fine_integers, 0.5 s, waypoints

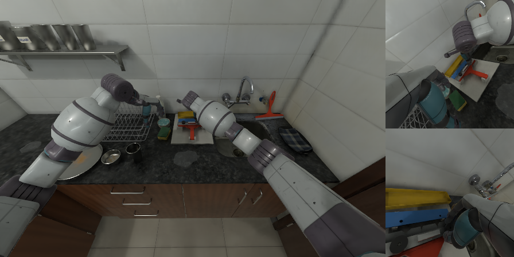R 889 -53 72, 0 -1 -100, 76 -65 1, 18, tips 23 40 152, 34 79 154, 9 78 154. L 728 207 217, 0 0 -100, -91 42 0, 87, tips 22 -5 153, 30 -111 155, 6 -112 154. Base. Head 0 42. Camera 181 0 644, 74 0 -67, 0 -100 0
88931,-5348,7249,28509,13035,-44,1807,2259,3972,15247,3359,7857,15408,867,7780,15385,72847,20706,21688,16948,-26430,4,8678,2154,-455,15339,2958,-11146,15488,604,-11201,15439,0,0,0,-15,7346

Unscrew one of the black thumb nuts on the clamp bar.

88930,-5657,7264,20575,23752,75,337,2161,5094,14948,3344,7453,15303,867,7182,15188,72854,20666,21703,16982,-26435,50,8643,2178,-280,15340,2951,-11122,15489,598,-11133,15437,-54,4,4,-25,7346
